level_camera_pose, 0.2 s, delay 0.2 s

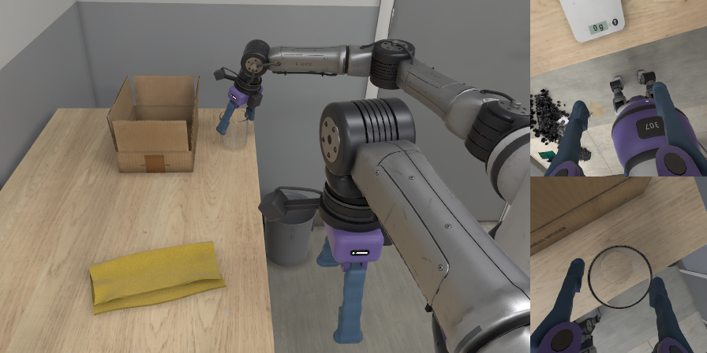R -61 588 1143, -25 95 21, 64 0 77, 100. L 99 414 377, 0 100 0, -6 0 100, 100. Camera 1543, 2 56 83, 100 -3 0
R485647536475595521564500577100 L525603344500600500494500600100

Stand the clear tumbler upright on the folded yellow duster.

R484651537475595521564500577100
